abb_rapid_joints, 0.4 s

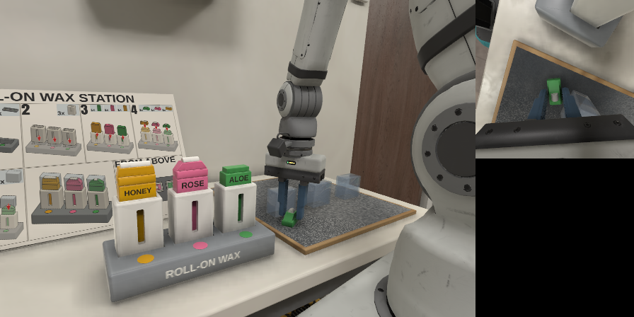R joints 22 21 137 0 22 -135, 386 -131 36, 0 0 -100, 92 38 0, 26. Torso joints 480. Camera 27 303 261, 76 -61 -21, -62 -78 3
MoveAbsJ [22.0,21.2,137.2,0.1,21.7,-134.7], vmax, fine, tool0;
g_MoveTo 26.0;
Set_torso [479.6];

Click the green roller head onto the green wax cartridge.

g_MoveTo 0.0;
